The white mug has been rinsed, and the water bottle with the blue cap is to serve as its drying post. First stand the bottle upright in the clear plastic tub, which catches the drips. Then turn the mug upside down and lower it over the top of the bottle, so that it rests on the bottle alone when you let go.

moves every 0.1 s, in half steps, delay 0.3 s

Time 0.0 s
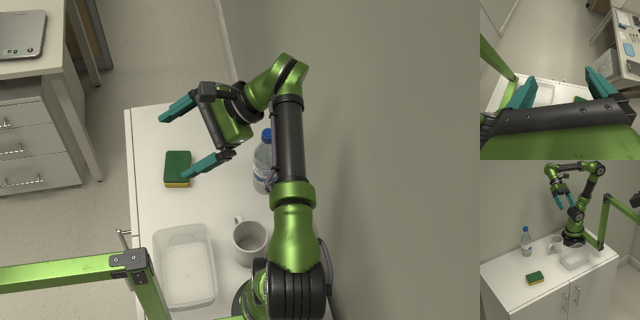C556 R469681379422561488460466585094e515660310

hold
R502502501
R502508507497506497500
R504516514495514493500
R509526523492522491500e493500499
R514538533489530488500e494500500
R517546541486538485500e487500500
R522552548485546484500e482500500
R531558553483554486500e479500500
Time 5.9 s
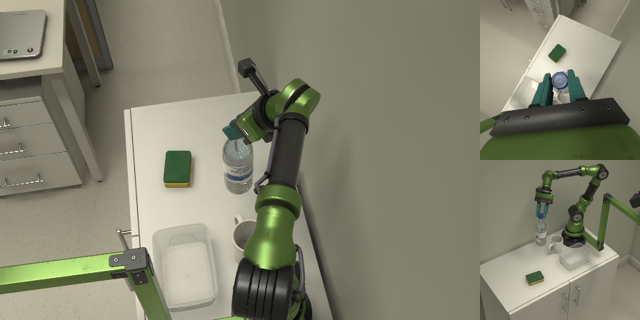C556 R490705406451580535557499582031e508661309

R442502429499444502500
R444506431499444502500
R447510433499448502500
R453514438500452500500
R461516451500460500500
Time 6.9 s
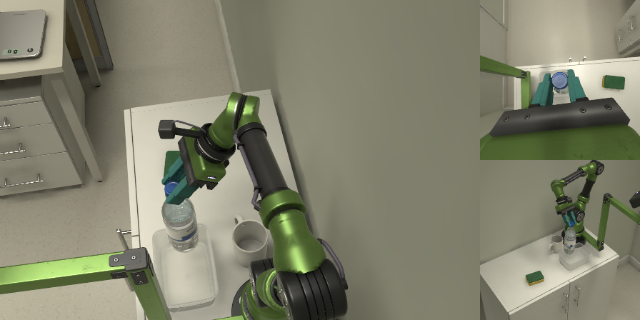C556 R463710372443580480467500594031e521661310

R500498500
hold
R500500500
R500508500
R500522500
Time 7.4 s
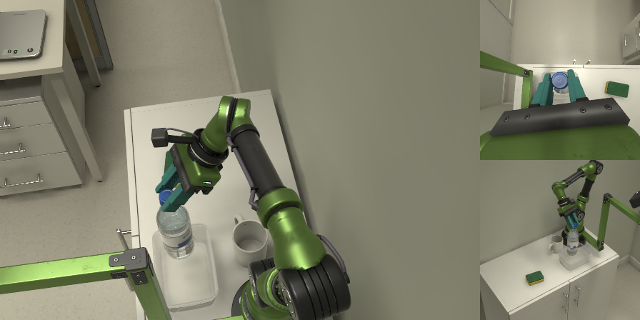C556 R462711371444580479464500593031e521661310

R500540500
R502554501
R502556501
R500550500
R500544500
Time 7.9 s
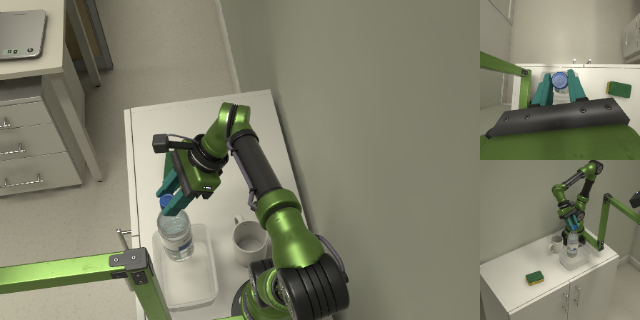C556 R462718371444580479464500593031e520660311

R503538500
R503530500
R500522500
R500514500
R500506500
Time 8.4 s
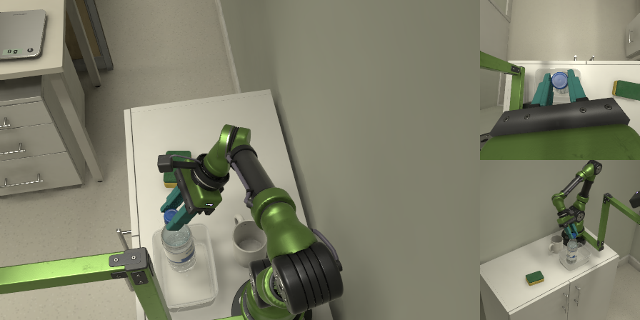C556 R462731371444580479464500593031e518659314

R500502500
hold
hold
R500502500500500500540
R500502500500500500540
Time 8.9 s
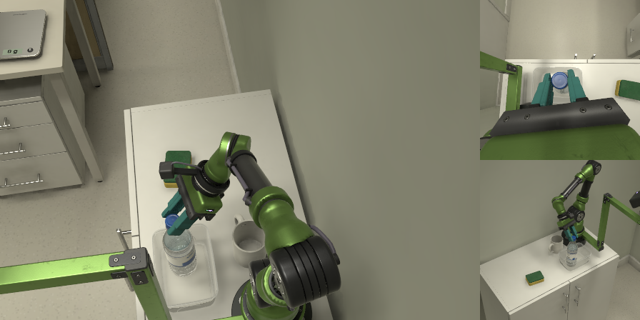C556 R462735371444580479464500593031e518658316

R500502500500500500540
R500502500500500500540
R500500500500500500540
R500500500500500500535
hold
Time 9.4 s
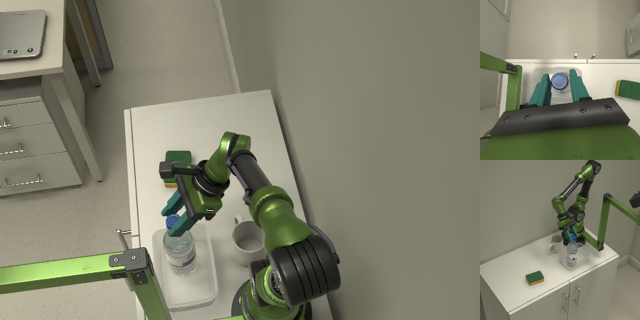C556 R462735371444580479464500593059e518658316

hold
R502498501
R507490504
R516478506498496499500
R528472508493488499500
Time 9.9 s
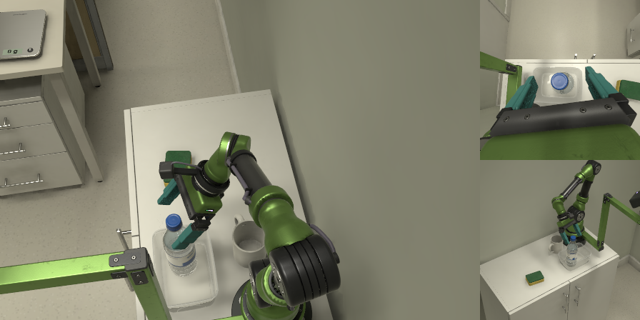C556 R462735371444580479464500593094e518658316

R536476507487476497500
R532498506483464496500
R523520504480454496500
R519532506479450497500
R518536510480448499500
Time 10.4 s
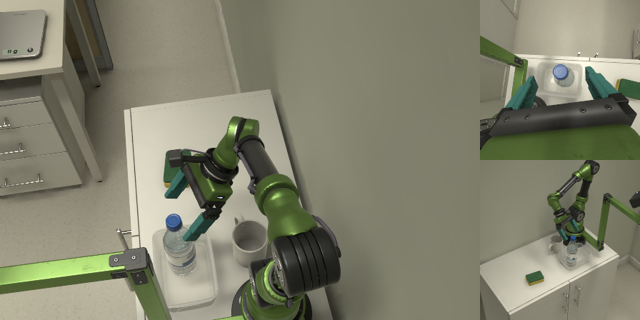C556 R469729373449579466452507588094e517656325

R518536513480448502500
R520536517479450503500
R523538522478450507500
R525540529477452509460
R527540536478452510460
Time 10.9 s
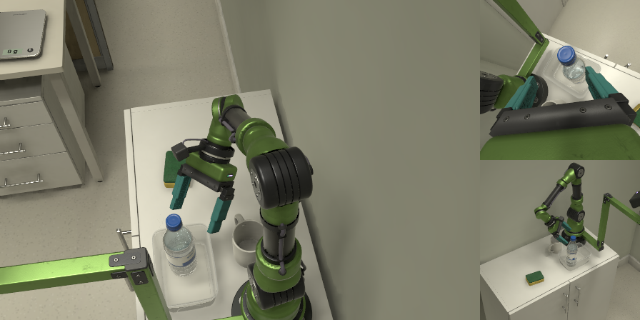C556 R474738376475569432417521552094e508656357

R529544543478452513460
R532548551478452513500
R533550557478454513500
R532548559477458515465
R530546557480462514500
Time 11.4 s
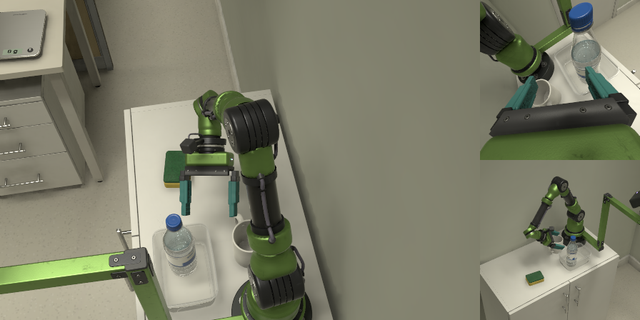C556 R483751387510548413402517499083e499669386

R525540548482468511500
R520532538488476508500
R513520527492484506500
R508510515495490503500
R505504507
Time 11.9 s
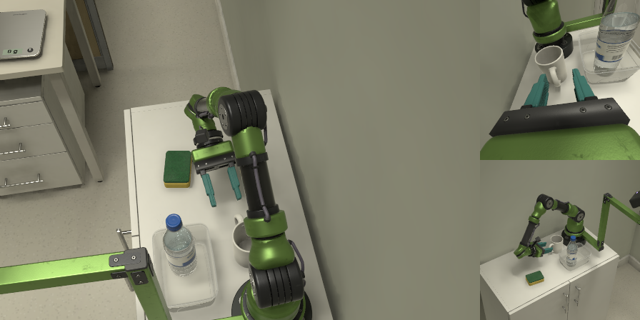C556 R489762400533535412406503466048e497688404

hold
R500500500
hold
R500500497
R503504490497498500500
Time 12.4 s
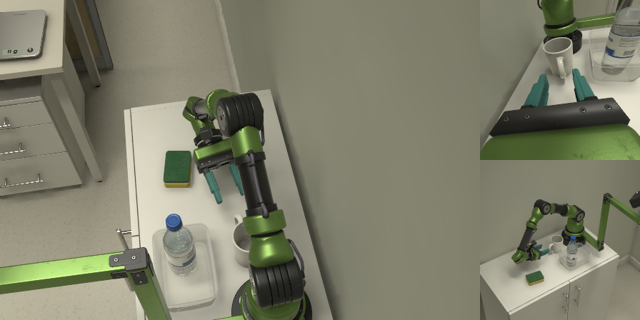C556 R491765404537533413408500461048e496690405

R507510480494496498500
R512518468491498495500
R517524459487500494500
R518524460487500494500
R516518466490500497500
R511512475494500498500
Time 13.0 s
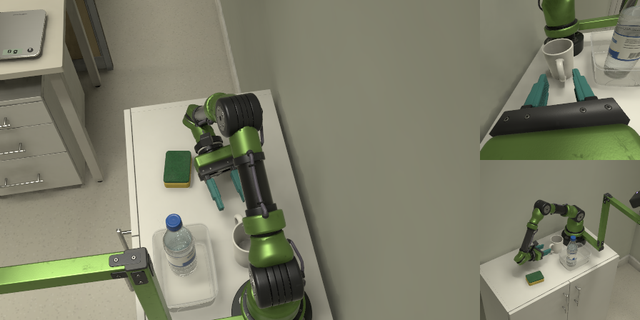C556 R493768398539527412409500459048e496692406

R506508487497500497500
R502504494
hold
hold
R500500500500500500460
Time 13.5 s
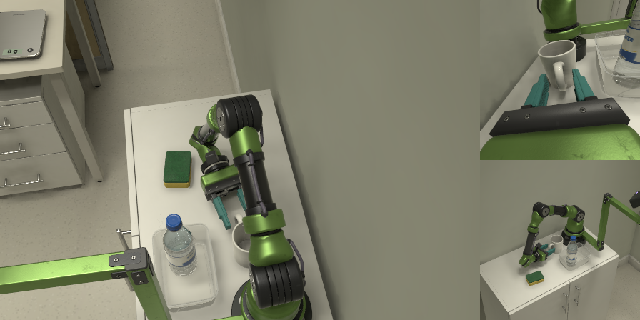C556 R496772391540519411409500459048e496694407

R500500500500500500460
R500500500500500500460
R500500500500500500460
R500500500500500500469
hold
R500498500
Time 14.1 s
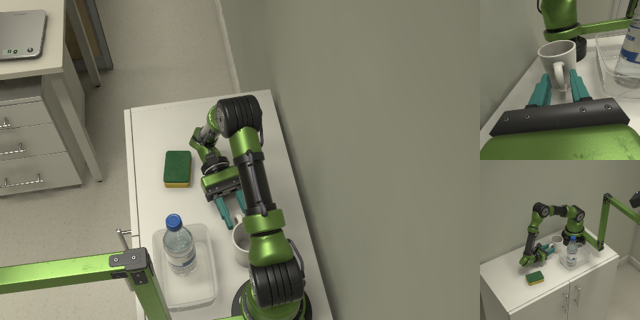C556 R496772391540519411409500459024e496694407

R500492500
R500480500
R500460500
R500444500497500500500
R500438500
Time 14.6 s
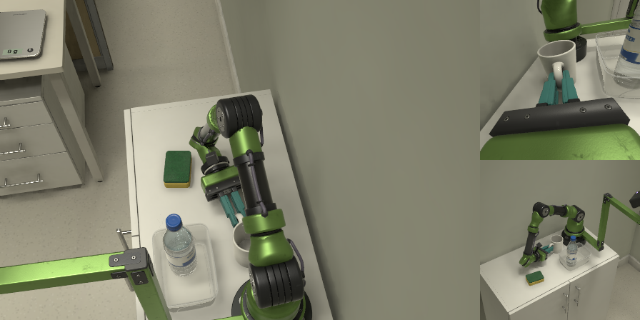C556 R496770391540520411409500459014e496693406

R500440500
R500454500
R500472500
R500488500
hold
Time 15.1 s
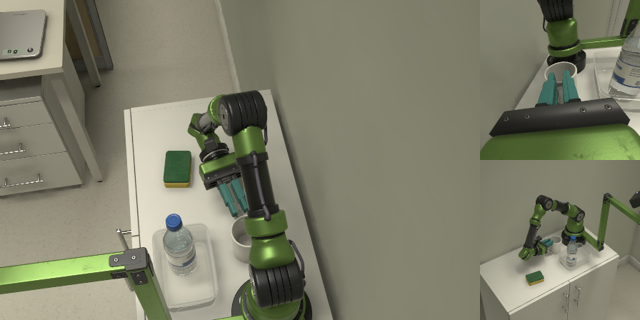C556 R496755391540520411409500459016e498683400

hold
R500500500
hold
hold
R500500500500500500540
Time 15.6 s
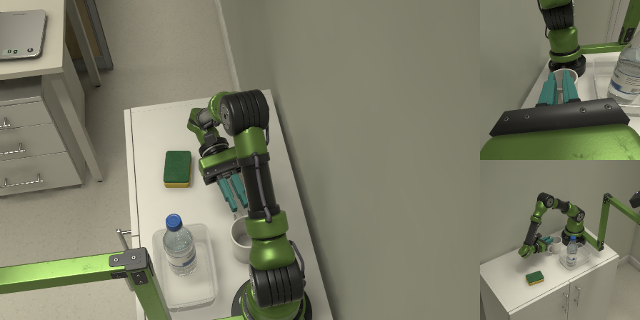C556 R496753391540519410409500459004e498682399

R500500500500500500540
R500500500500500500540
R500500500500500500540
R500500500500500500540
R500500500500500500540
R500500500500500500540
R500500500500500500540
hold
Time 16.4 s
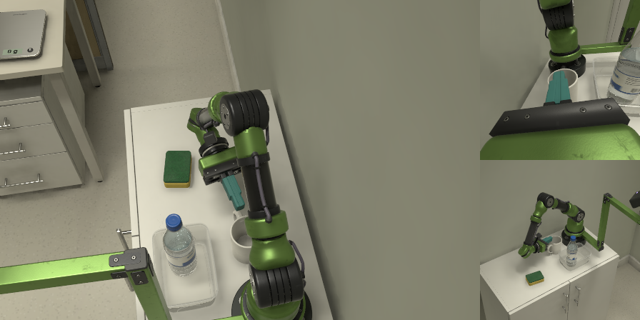C556 R496753391540519410409500459008e498682399

hold
hold
hold
R497504503
R498510509
R495524515500502500500
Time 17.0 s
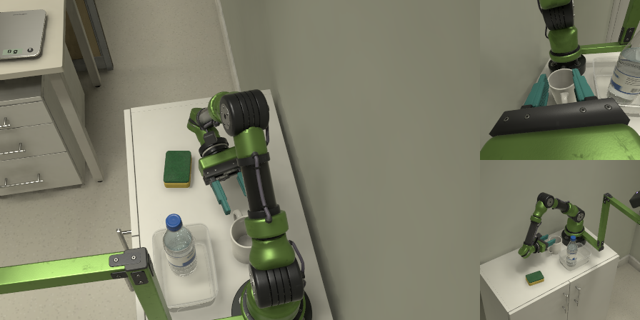C556 R496753391540519410409500459048e498682399

R493540520500504500500
R493550518500504500500
R498554509
R501550498
R502542494
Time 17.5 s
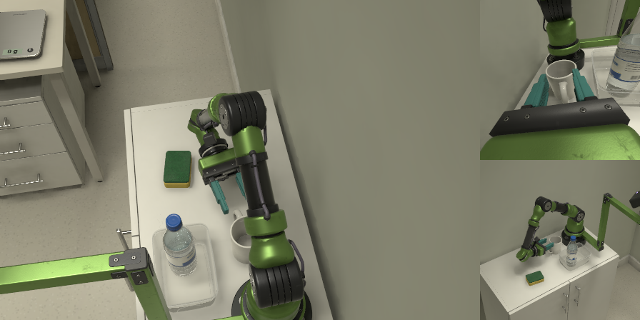C556 R495761395538519410408500461048e497689405

R502530494
R502518494
R501508496
R501502498
hold
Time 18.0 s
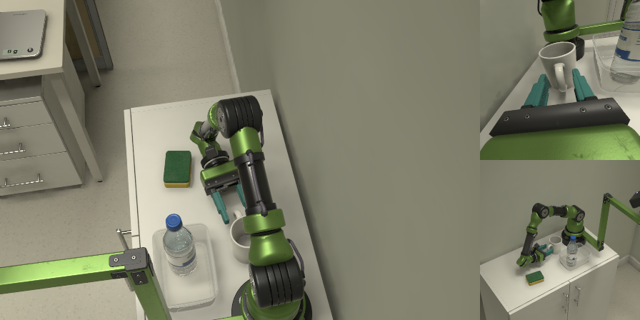C556 R496772394538519409408500461048e496696408

hold
R500500500500500500460
R500500500500500500460
R500500500500500500460
hold
R500500500500500500464
hold
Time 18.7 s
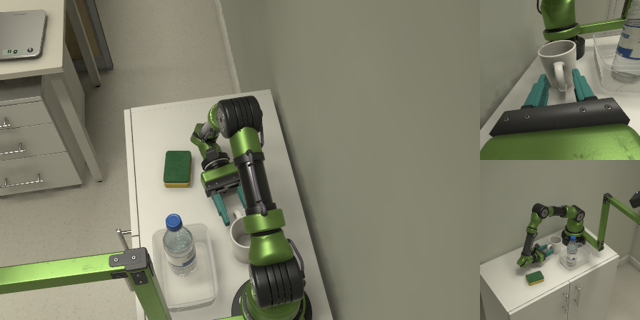C556 R496772393538519409408500461036e496696408

hold
hold
R500496500
R500490500
R500480500
R500468500
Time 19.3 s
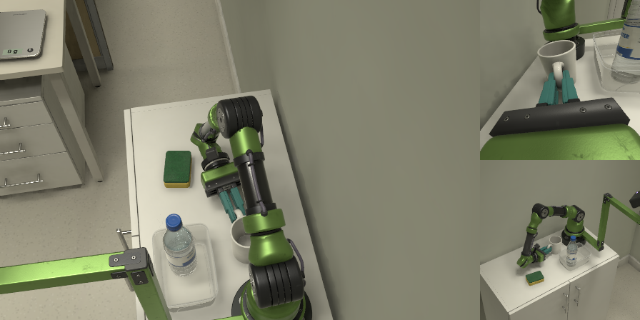C556 R496771393538519410408500461014e496696408

R498456499
R498450499
R500458500
R500472500
R501484498
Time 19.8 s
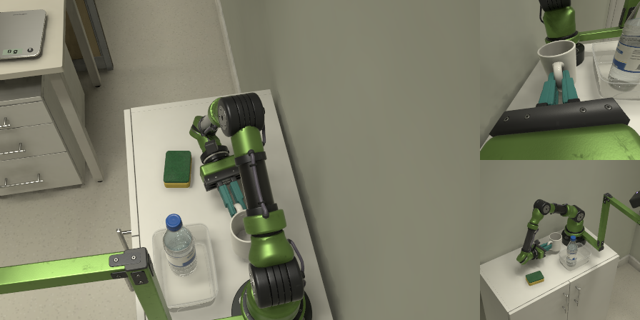C556 R496762394538520410408500461014e497689404

R501492498
hold
hold
R497490497501504496500
R491476495508510491500
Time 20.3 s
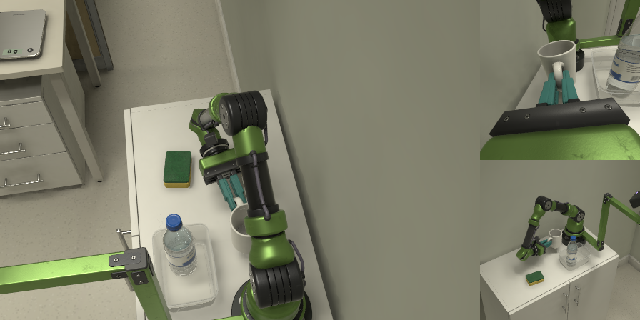C556 R496758393538519410408500461014e498686403

R484460489514516483500
R479448482517522477500
R474438478520528470500
R472432474523532464500
R471432470520536462500
R472434468517536462500
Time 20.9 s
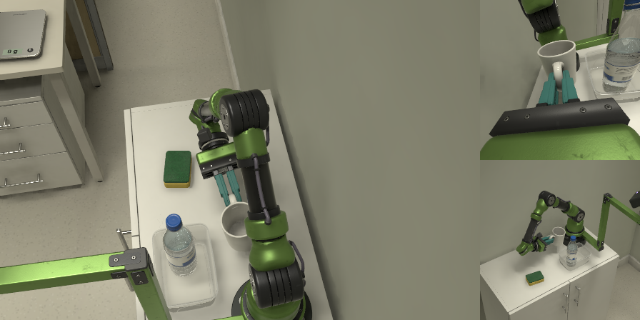C556 R492748390528526408404517476014e499675393

R475438468514536459500
R475442468511538459500
R475448468508538460500
R478454468505538457500
R479460469501538456500
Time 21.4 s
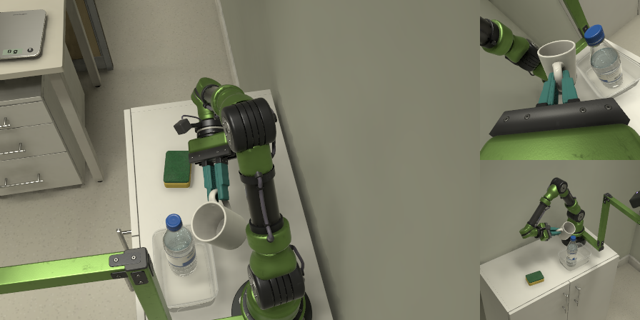C556 R483728381505538408419556519014e501662374

R479464472497536458500
R480468475495536456500
R483474477492536457500
R483478480490536457500
R485482484488534456500
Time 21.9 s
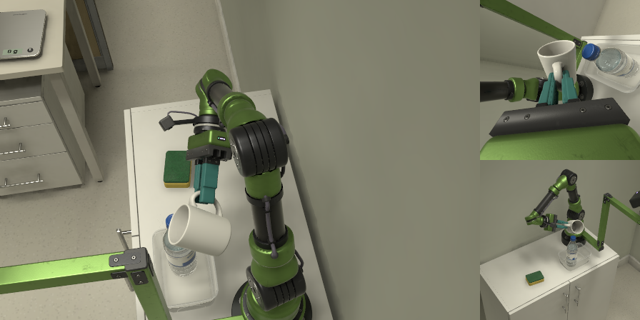C556 R478718373490541409455580541014e505656359

R485484487485532456500
R485488490482532456500
R488490492480532456500
R490492497477530456500
R489494501475528458500
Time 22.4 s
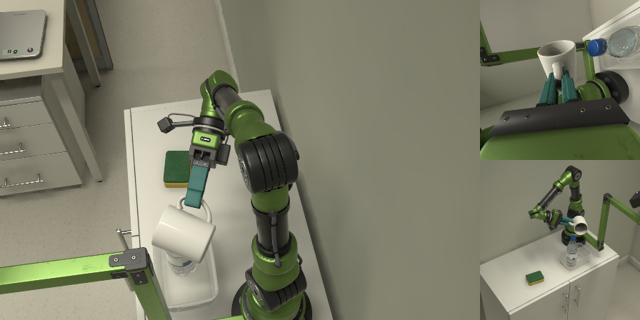C556 R473713369477539411507592538014e507655353

R490498502473528458500
R492498503473526458500
R493498508470524458500
R494500510467524459500
R494502513467522459500
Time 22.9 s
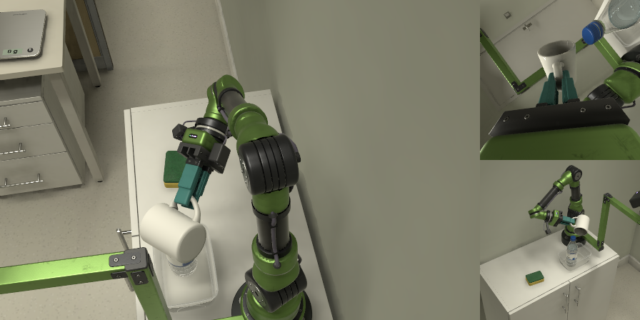C556 R471711369466530411552585509014e507655354

R495502515466520460500
R497504519463518460500
R497506521462516462500
R499506523462516462500
R499506523463512466500
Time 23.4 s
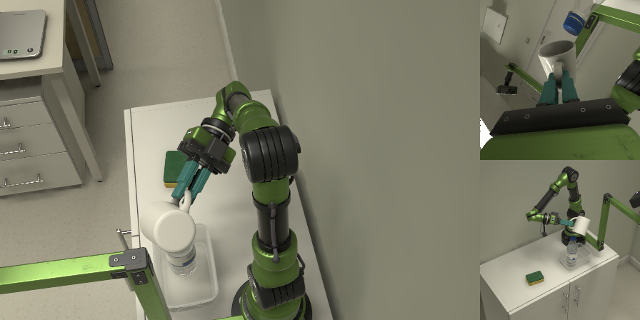C556 R469712372457518412579555472014e508657362

R499506523467510471500
R499506520470508477500
R500504516476504482500
R501502511482502487500
R499502507488502492500
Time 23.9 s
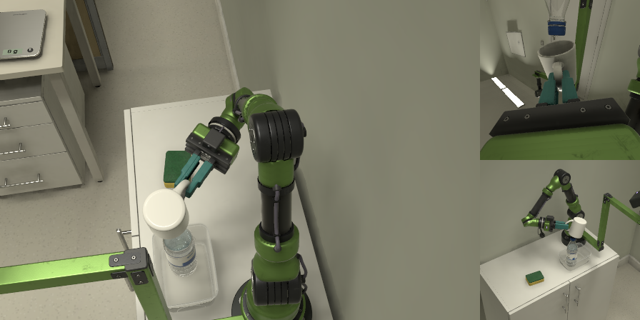C556 R469713379449504414586514450014e511660372

hold
R499500502498500499500
hold
hold
R500502500
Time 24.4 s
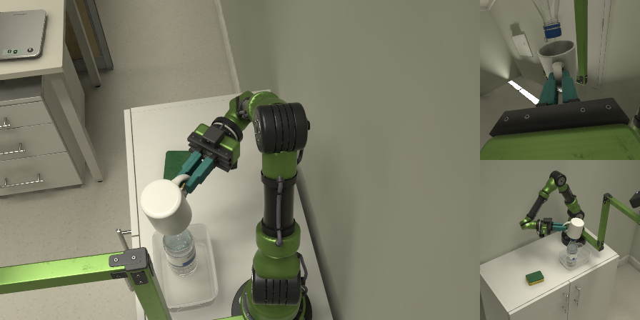C556 R469714381448498415585500448014e512662375

R500506500497500503500
R500518500495500503500e509510521
R502530501492500503500
R502540504489500507500
R503550505487500510500
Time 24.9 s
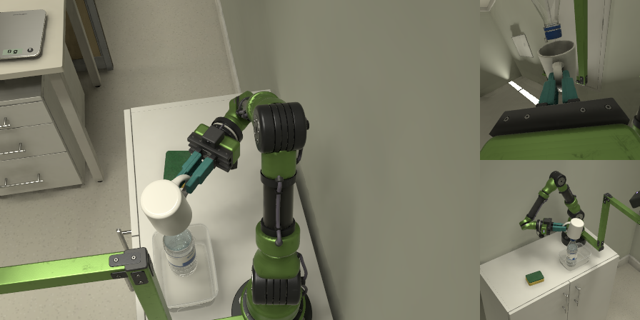C556 R469716381448498415585500448014e513663377

R503554505485500508500
R503554503486500507500
R502550501490500505500
R502546501493500505500
R502540501
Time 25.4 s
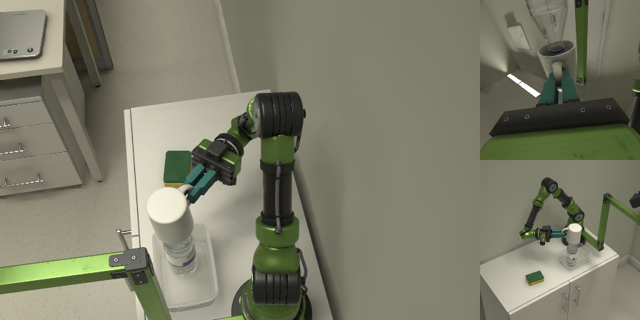C556 R470729382449485415586500448014e511673392

R500532500
R500526500
R500520500
R500514500
R500508500
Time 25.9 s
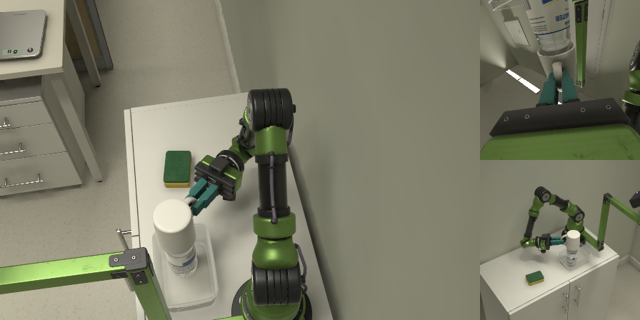C556 R470740382449481416585500448014e509681400

hold
hold
R500500500
hold
R500502500501500498534
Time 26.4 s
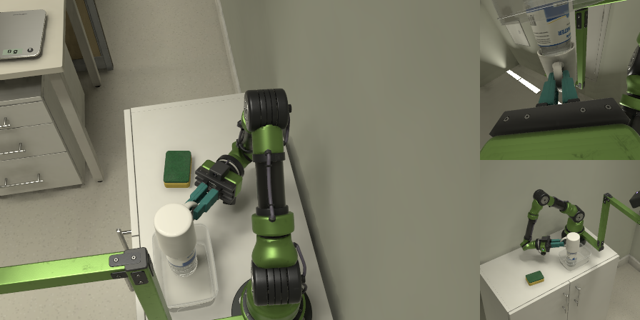C556 R470743383449480416586500448014e508683402

hold
hold
hold
hold
hold
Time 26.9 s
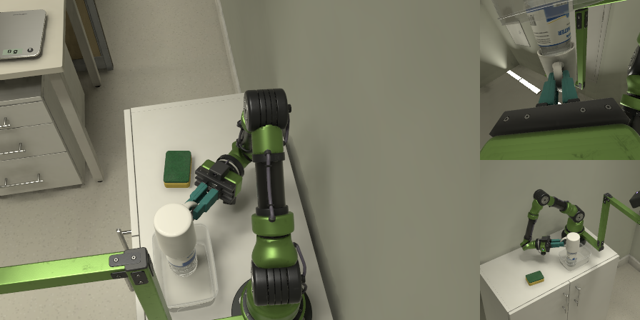C556 R470743382449481416586500448019e508683402

hold
R505498507
R510498516
R517494530508500497500
R524488539515502492500
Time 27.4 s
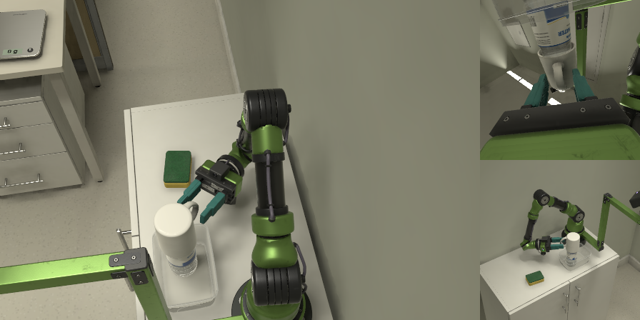C556 R471743383449481416585500448048e508683402

R531478550526500485500
R534468558535500477500
R534464556541500474500
R529464546541500474500
R520470533535500480500
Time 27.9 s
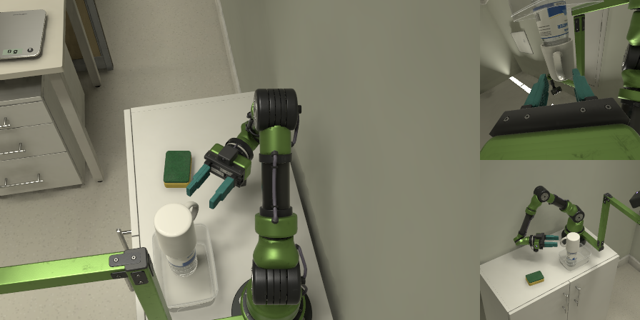C556 R477740393448499415585500448048e513676395

R511476518527500484500
R503484508518500489500
R502490504511500493500
R500496500505500497500
hold
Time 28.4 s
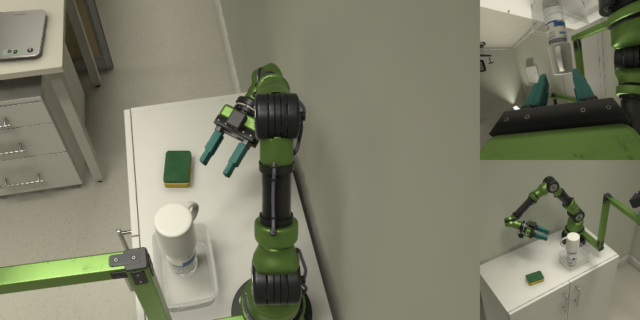C556 R483731403452538421585500447048e511666383

R500500500
hold
hold
hold
hold
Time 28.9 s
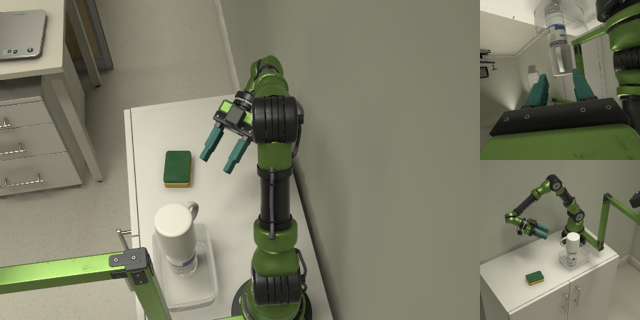C556 R483730403452541422585500447048e511665382

hold
hold
hold
hold
hold
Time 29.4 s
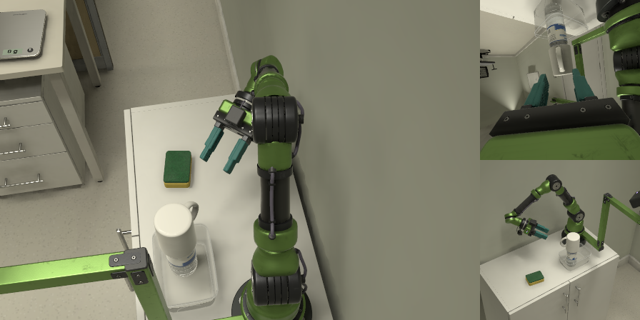C556 R483730403452541422585500447048e511665382

done
